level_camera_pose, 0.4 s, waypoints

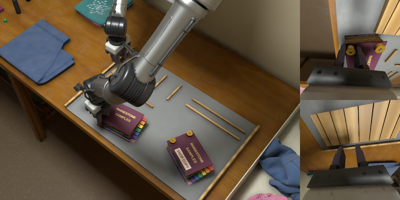R -125 1257 1118, 0 100 0, -61 0 -79, 30. L -183 1288 858, 0 100 0, 72 0 70, 25. Base. Camera 2185, 0 81 58, 100 0 0
R469814529500600500439500421030 L454822464500600500572500570025 B500500500

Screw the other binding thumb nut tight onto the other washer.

L454822464500600500572500570036
